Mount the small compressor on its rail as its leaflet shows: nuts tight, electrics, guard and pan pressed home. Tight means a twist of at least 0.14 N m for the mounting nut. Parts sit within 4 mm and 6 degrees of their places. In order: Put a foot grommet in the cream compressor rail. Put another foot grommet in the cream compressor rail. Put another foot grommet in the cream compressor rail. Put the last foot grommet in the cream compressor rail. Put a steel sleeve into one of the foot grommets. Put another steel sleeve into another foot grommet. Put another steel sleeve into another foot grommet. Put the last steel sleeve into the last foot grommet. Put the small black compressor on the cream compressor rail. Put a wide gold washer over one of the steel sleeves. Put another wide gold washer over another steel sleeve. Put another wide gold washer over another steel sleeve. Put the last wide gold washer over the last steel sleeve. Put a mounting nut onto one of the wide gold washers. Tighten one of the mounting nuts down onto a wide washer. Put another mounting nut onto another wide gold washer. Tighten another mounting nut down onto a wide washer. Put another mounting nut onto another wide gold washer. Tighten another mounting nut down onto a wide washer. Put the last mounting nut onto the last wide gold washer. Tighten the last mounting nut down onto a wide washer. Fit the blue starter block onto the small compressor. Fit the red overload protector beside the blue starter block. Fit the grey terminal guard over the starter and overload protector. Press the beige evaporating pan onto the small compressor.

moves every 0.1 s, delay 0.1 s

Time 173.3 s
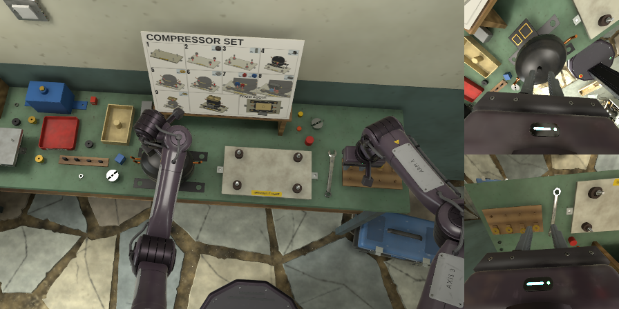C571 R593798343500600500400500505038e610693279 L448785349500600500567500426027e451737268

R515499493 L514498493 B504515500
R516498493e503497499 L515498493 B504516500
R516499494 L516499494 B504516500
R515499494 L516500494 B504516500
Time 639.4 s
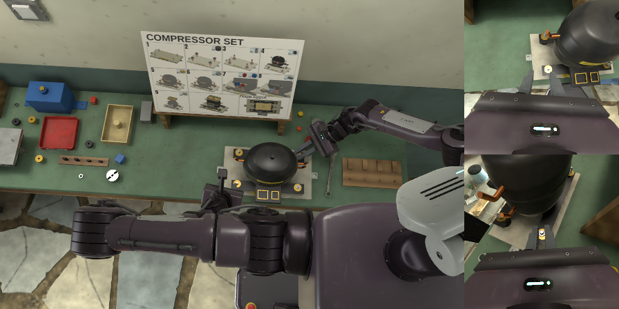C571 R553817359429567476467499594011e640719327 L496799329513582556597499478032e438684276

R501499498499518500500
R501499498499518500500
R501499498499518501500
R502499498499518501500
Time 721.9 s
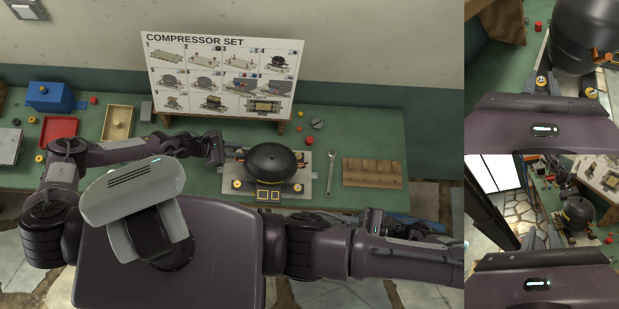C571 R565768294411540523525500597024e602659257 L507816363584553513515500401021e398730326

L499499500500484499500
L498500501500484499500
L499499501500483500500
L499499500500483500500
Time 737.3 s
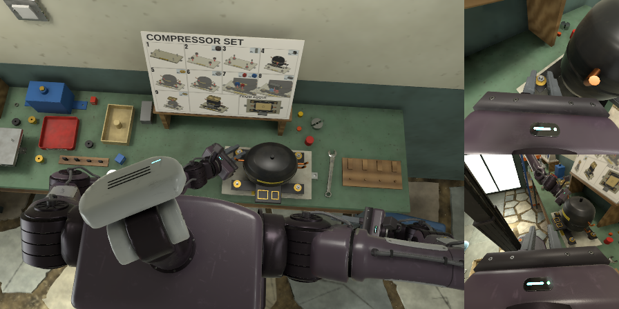C571 R565768294411540523525500597024e602659257 L507817363562553557568499427021e399742308

hold
hold
L499499499500500500479
hold
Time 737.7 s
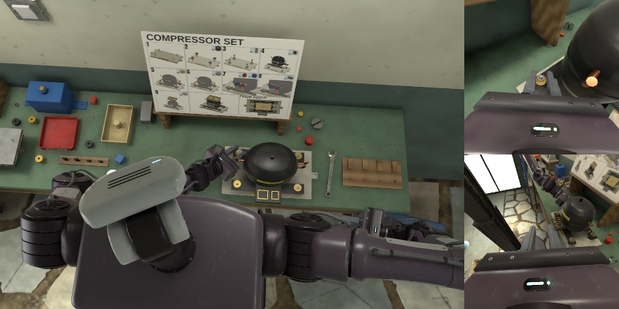C571 R565768294411540523525500597024e602659257 L506817364561553559569500428021e399743308

hold
hold
hold
hold
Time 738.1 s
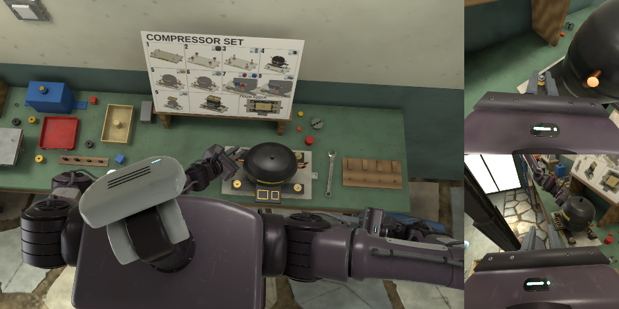C571 R565768294411540523525500597024e602659257 L506817364561553559570500428012e399743308

L500499498500503499500
L500499498500507499500
L501499498500511500500
L501499498501515500500
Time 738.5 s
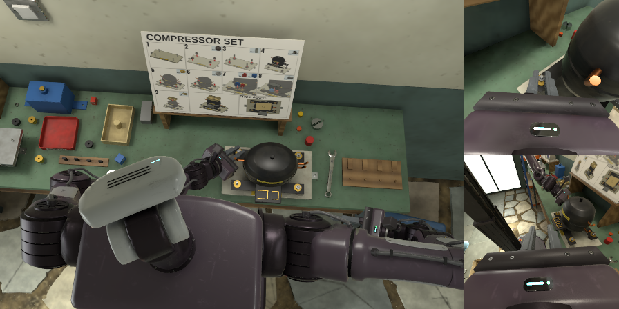C571 R565768294411540523525500597024e602659257 L506817364565553554564499423012e397741311

L501499498501516500500
L501499498500516500500
L500499498500516500500
L500499498500516500500
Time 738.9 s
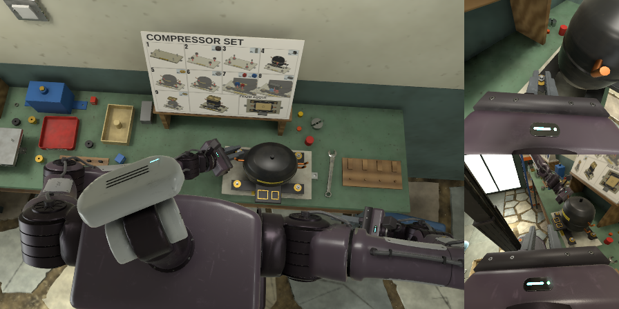C571 R565768294411540523525500597024e602659257 L507817363577553536543499410012e395736317

L500499498501516500500
L501499498501516500500
L501499498500516500500
L501499498500516500500
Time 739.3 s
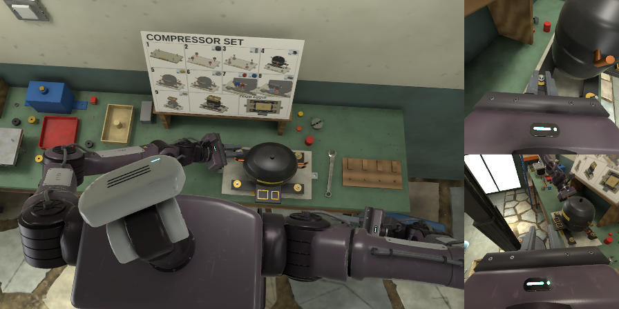C571 R565768294411540523525500597024e602659257 L507817363583553516519499402012e397731324

L500499498500515500500
L500499498500512500500
L500499498500508500500
L500499499
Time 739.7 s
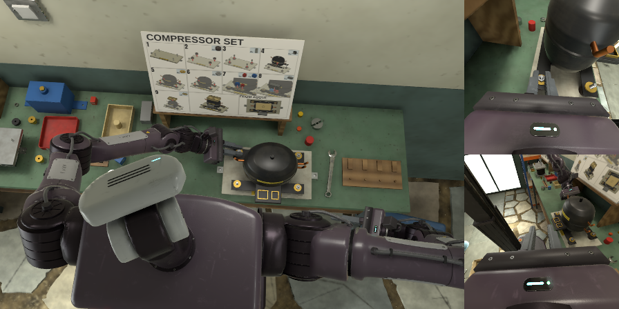C571 R565768294411540523525500597024e602659257 L507817363585553498498499400012e402727329

hold
hold
L500499499501500500514
L500499499501500500509
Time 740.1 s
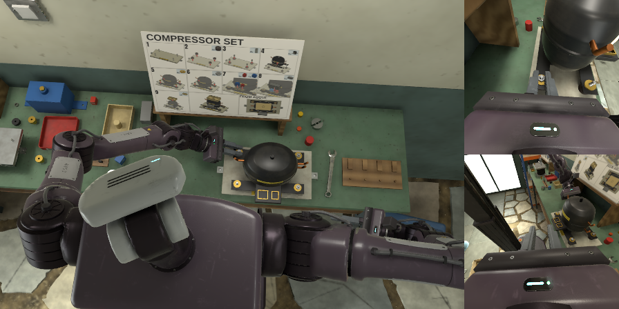C571 R565768294411540523525500597024e602659257 L507817362585553497497499400012e402727329

hold
hold
hold
hold
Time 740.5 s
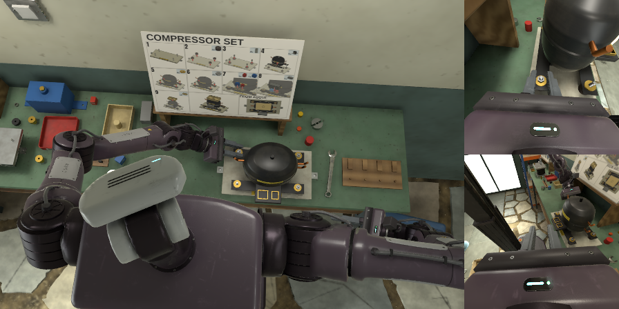C571 R565768294411540523525500597024e602659257 L507817362585553497497500400021e402727329

L498499500500498500500
L498499500500493500500
L499500500500489499500
L499499500500486499500
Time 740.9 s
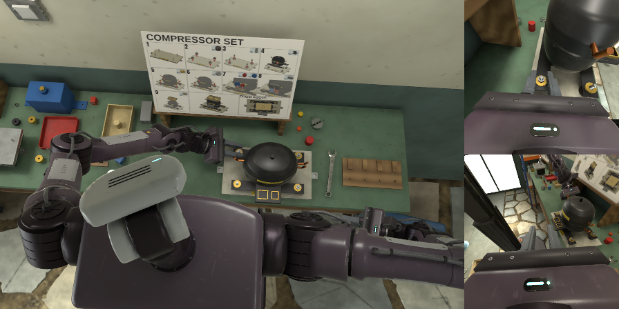C571 R565768294411540523525500597024e602659257 L507817363585553505506500400021e400729327

L499499500500484500500
L498500500500483500500
L498500500500483500500
L499499500500484500500
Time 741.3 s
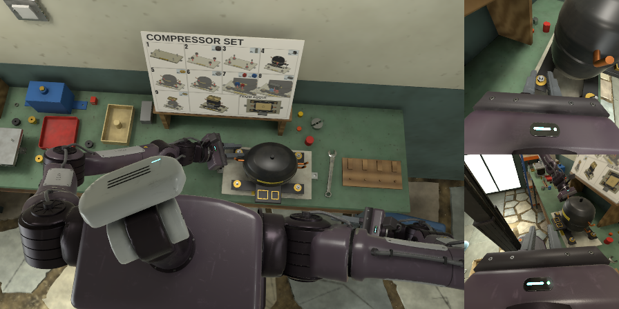C571 R565768294411540523525500597024e602659257 L507817363581553526531499405021e395734320

L499499500500484500500
L499499500500483500500
L499499500501483500500
L499499500501484500500
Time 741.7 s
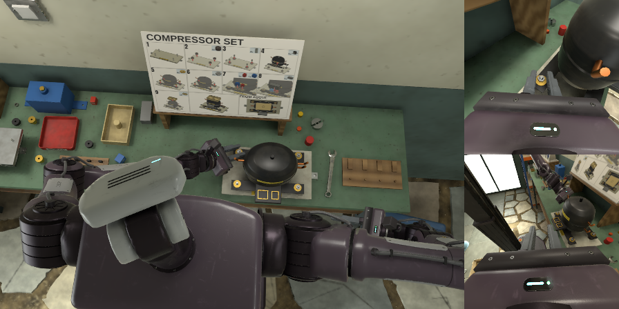C571 R565768294411540523525500597024e602659257 L507817363572553546554499416021e396739313

L498500500500485500500
L498500499500487500500
L499499499500491500500
hold
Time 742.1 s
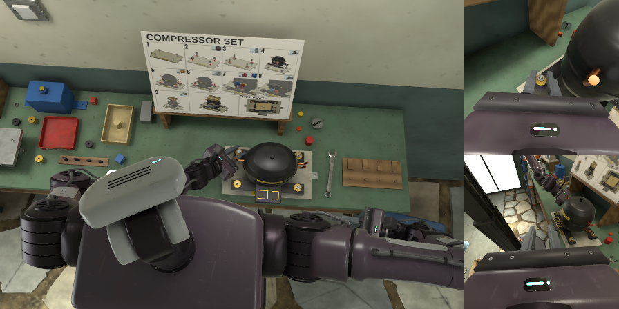C571 R565768294411540523525500597024e602659257 L506817364561553558569499428021e399743308

hold
hold
L499499499500500500479
hold
hold
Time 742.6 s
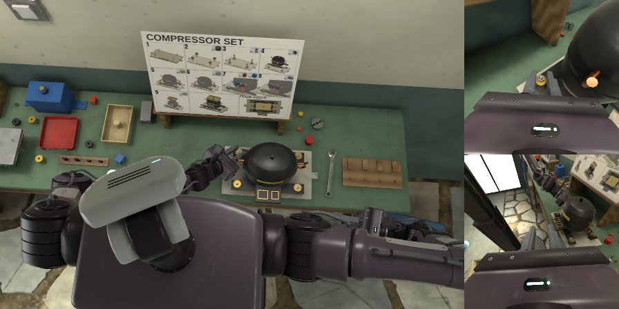C571 R565768294411540523525500597024e602659257 L506817364561553559570499428021e399743308

hold
hold
hold
L500499498500503500500
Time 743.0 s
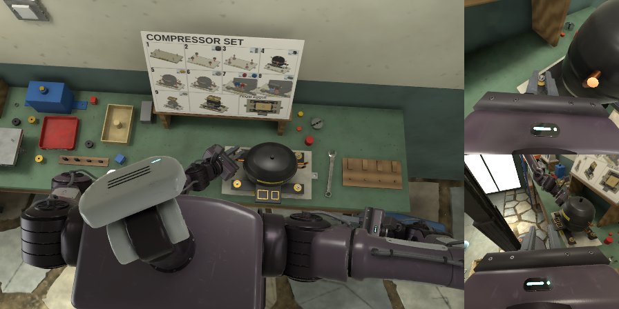C571 R565768294411540523525500597024e602659257 L506817364561553559570499428013e399743308

L500499498500507500500
L500499498500511499500
L500499498501515499500
L500499498501516500500
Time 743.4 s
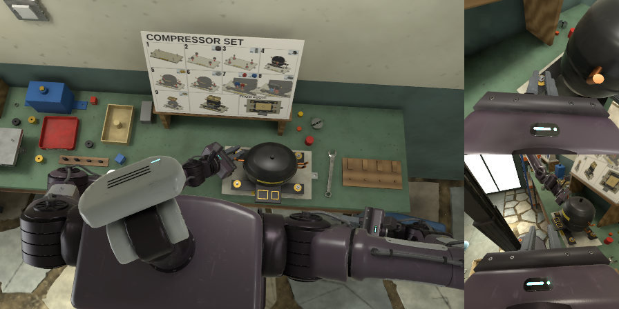C571 R565768294411540523525500597024e602659257 L506817364570553548557499418012e396739312

L500499498500516500500
L500500498500516500500
L500500497500516500500
L500500497500516500500
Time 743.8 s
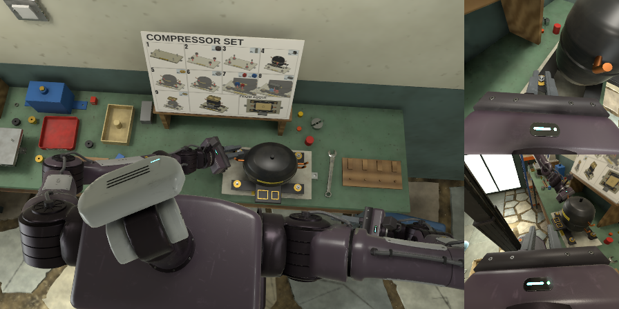C571 R565768294411540523525500597024e602659257 L507817363579553531537499407012e395736317

L500499497500516500500
L500499497500516500500
L500499497500516500500
L500499498500515500500
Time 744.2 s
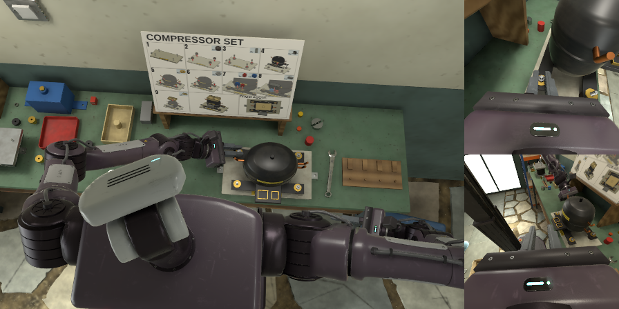C571 R565768294411540523525500597024e602659257 L507817363585553508510499400012e399730326

L500499498500512500500
L500499498500508500500
hold
hold
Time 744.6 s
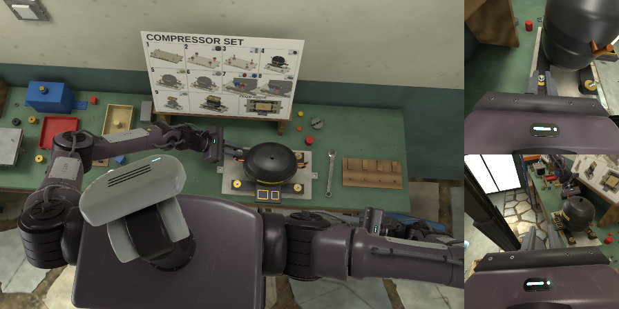C571 R565768294411540523525500597024e602659257 L507817362585553497496499400012e402727329

L500499499501500500514
L500499499500500500509
hold
hold
hold
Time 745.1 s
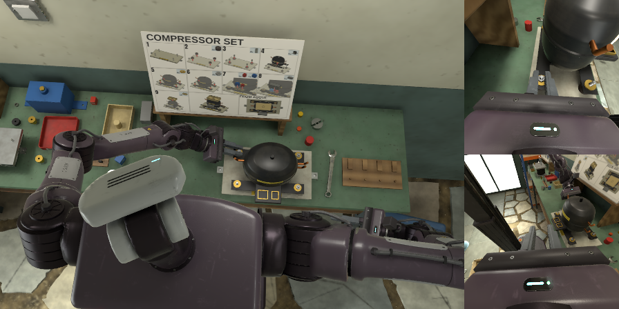C571 R565768294411540523525500597024e602659257 L507817362585553496496499400019e402727329

hold
L498499500501499500500
L498499500501495500500
L499500500500491500500
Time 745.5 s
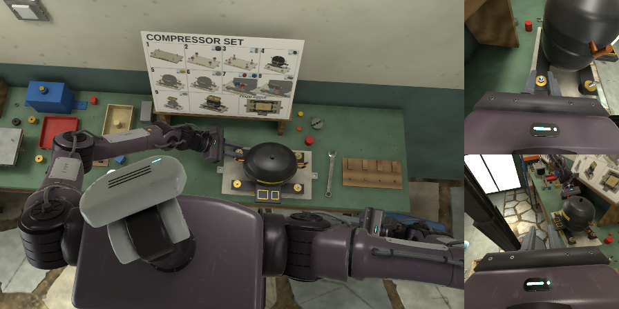C571 R565768294411540523525500597024e602659257 L507817362585553499499500400021e401728328

L499500500500487500500
L498499500500484500500
L498499500500484499500
L499499501501484499500
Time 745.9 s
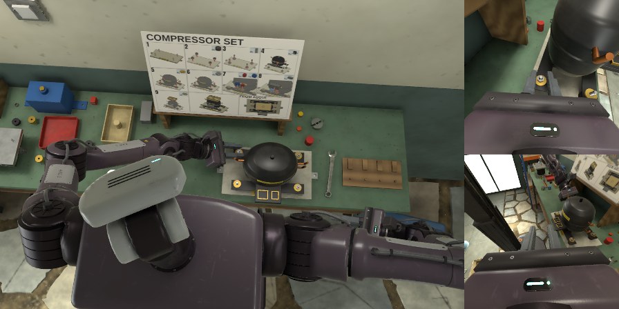C571 R565768294411540523525500597024e602659257 L507817363583553518521499402021e396732322

L499499501500483500500
L498499500500483500500
L499499500500484500500
L499500500500484500500
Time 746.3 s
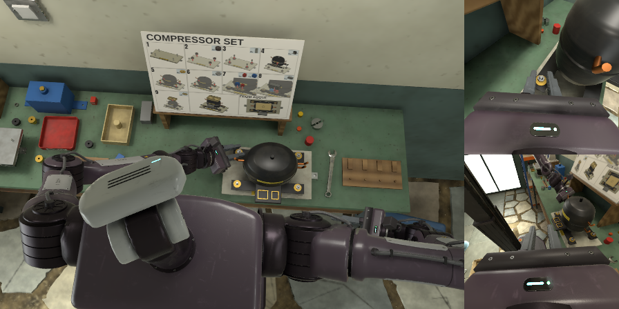C571 R565768294411540523525500597024e602659257 L507817363576553538545499411021e395737316

L499499500501483500500
L498499500501484500500
L498500500500486500500
L499499499500489500500
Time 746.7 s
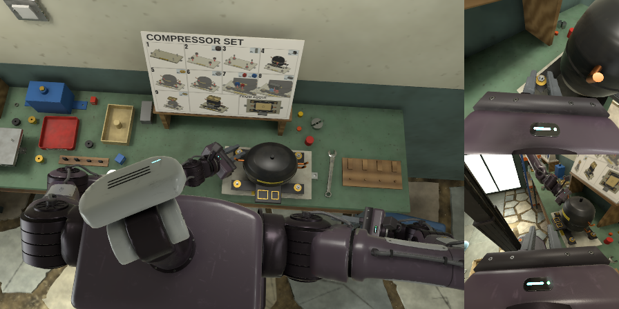C571 R565768294411540523525500597024e602659257 L506817364566553554563500423021e397741311

L499499499500494500500
hold
hold
L499500499500500500479
hold
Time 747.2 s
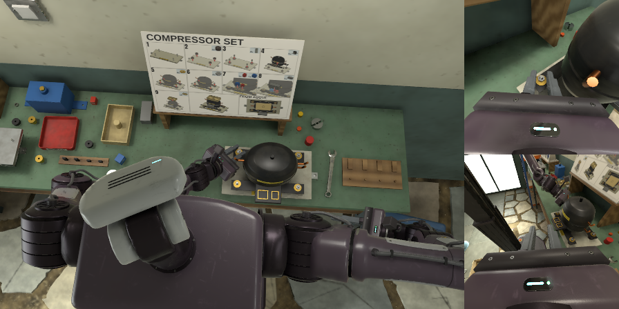C571 R565768294411540523525500597024e602659257 L506817364561553559569499428021e399743308

hold
hold
hold
hold
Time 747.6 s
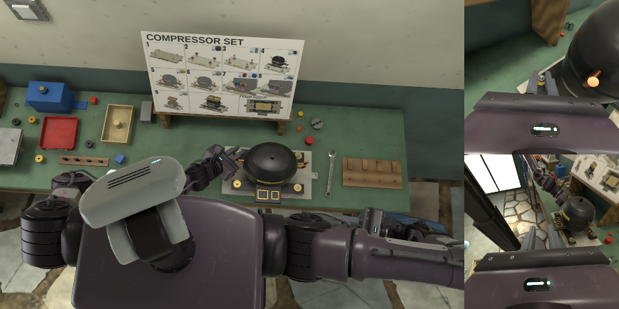C571 R565768294411540523525500597024e602659257 L506817364561553559570500428013e399743308

L500499498500501500500
L500499498500505500500
L500499498500509499500
L500499498500513499500
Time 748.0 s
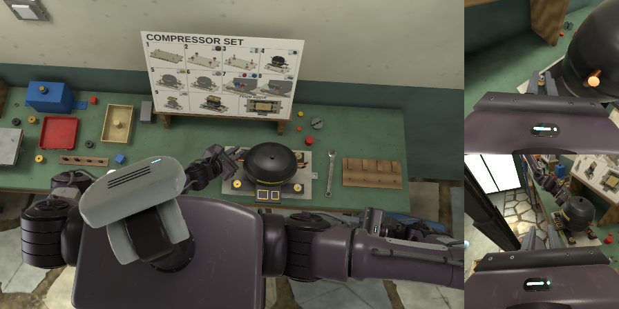C571 R565768294411540523525500597024e602659257 L506817364563553557567500426012e398742309

L500499498500515500500
L500499498500516500500
L500499498500516500500
L500499498500516500500
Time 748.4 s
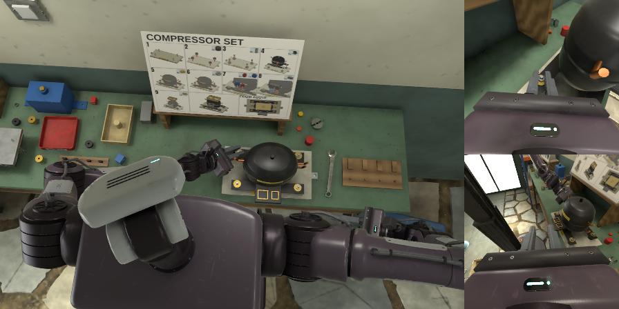C571 R565768294411540523525500597024e602659257 L507817363575553539546499411012e395736316

L500499498500516500500
L500499498500516500500
L500499498500516500500
L500499498501516500500
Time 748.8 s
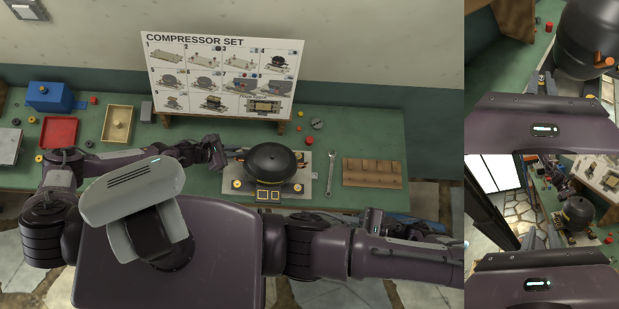C571 R565768294411540523525500597024e602659257 L507817363583553519522499403012e397732323

L500499498501516500500
L500499498500514500500
L500499498500510500500
L500499499500505500500
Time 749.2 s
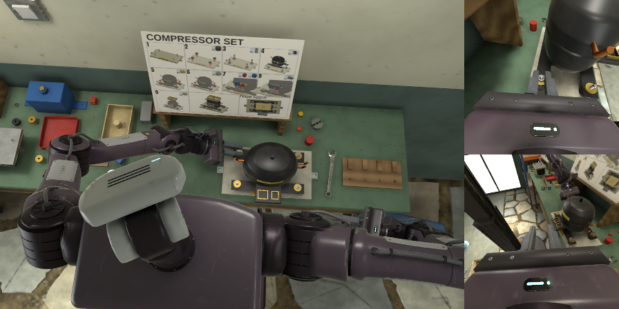C571 R565768294411540523525500597024e602659257 L507817363585553499500499400012e402728329

hold
hold
hold
L500499499500500500515
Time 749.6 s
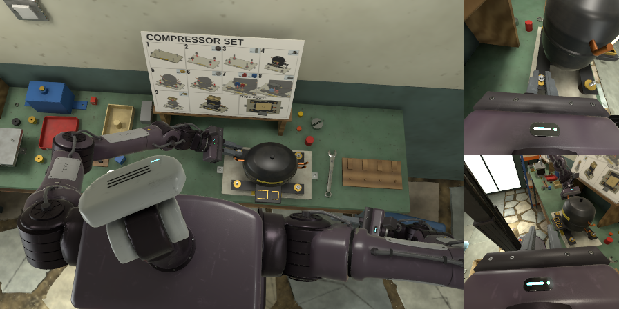C571 R565768294411540523525500597024e602659257 L507817362585553497497499400012e402728329

L500499499500500500509
hold
hold
hold
hold
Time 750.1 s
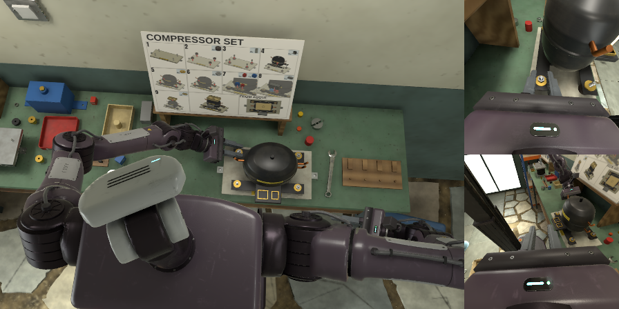C571 R565768294411540523525500597024e602659257 L507817362585553497497499400021e402728329

hold
L498499500500496500500
L499499500500491500500
L499499499501487500500
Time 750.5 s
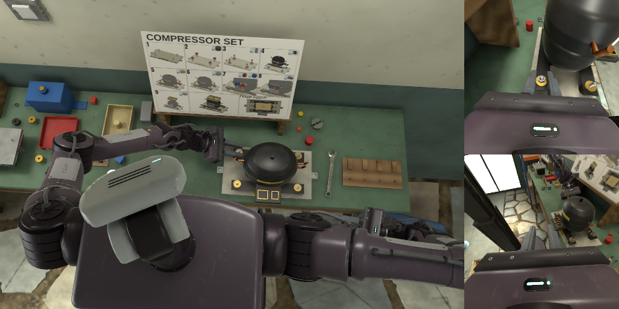C571 R565768294411540523525500597024e602659257 L507817363585553501501499400021e400729327

L498500499501484500500
L499499500500483499500
L499499501500484499500
L499499501500484500500
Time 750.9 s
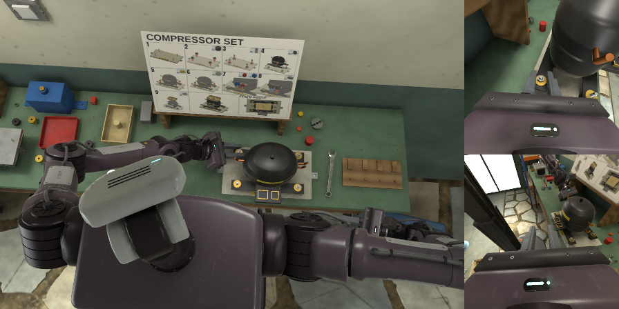C571 R565768294411540523525500597024e602659257 L507817363583553521525499403021e396733321

L498500500500483500500
L499499500500483500500
L499499500500484500500
L499499500501484500500
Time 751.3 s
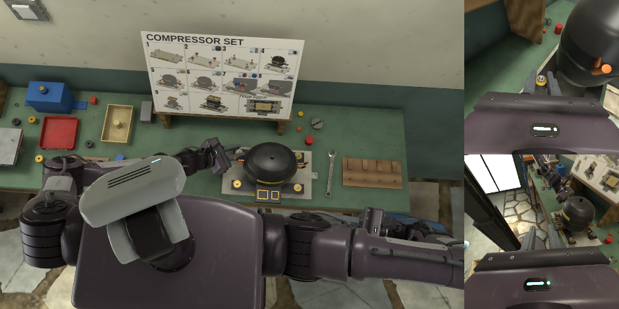C571 R565768294411540523525500597024e602659257 L507817363574553541549499413021e395738314

L498500500501484500500
L498500499500486500500
L498499499500489500500
L499499500500494500500
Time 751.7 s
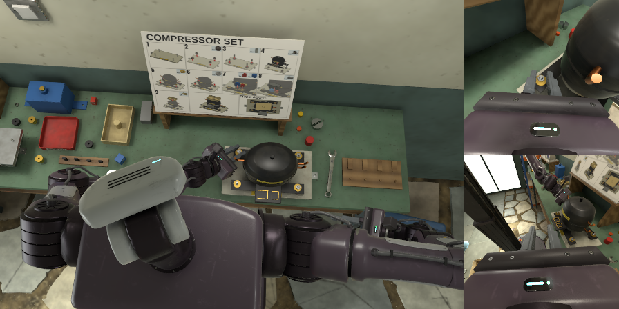C571 R565768294411540523525500597024e602659257 L506817363563553556567499426021e398742308

L499499500
hold
L499500498500500500479
hold
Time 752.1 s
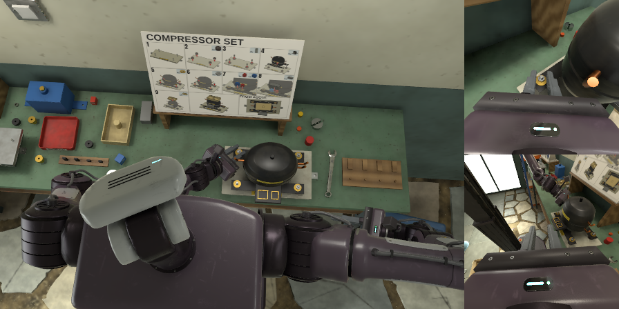C571 R565768294411540523525500597024e602659257 L506817364561553559569499428021e399743308

hold
hold
hold
hold
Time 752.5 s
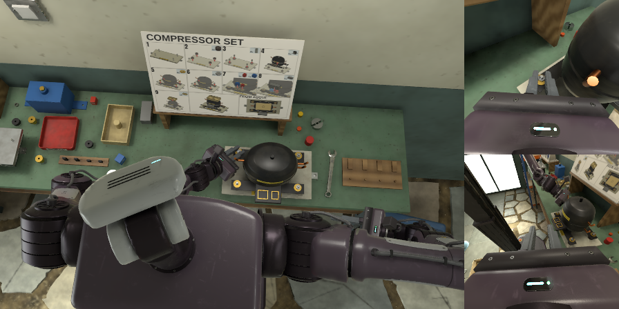C571 R565768294411540523525500597024e602659257 L506817364561553559570500428013e399743308

hold
L500499499500505499500
L500499499500510499500
L501499498500513500500
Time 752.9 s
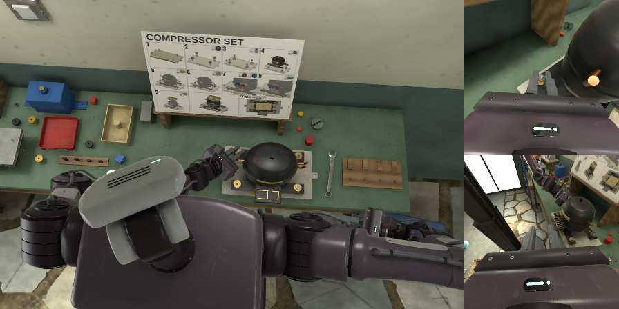C571 R565768294411540523525500597024e602659257 L506817364564553555566499424012e397741310

L501499498500515500500
L501499498500516500500
L501499498500516500500
L501499498500516500500
